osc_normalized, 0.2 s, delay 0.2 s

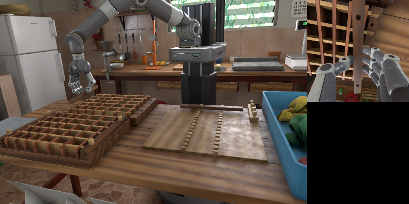R 589 -389 126, -1 0 -100, 39 -92 0, 21, tips 0 -23 175, 30 20 178, 0 22 178, -30 23 177. Base. Camera 1355 626 418, -78 -55 -30, -56 82 -6

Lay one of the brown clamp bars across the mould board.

[0.008, -0.038, -0.089, 0.004, 0.001, -0.026, 0.92, 0.000, 0.000, 0.000, 0.000, 0.000, 0.000, 0.000, 0.000, 0.000, 0.000, 0.000, 0.000, 0.000, 0.000, 0.000]
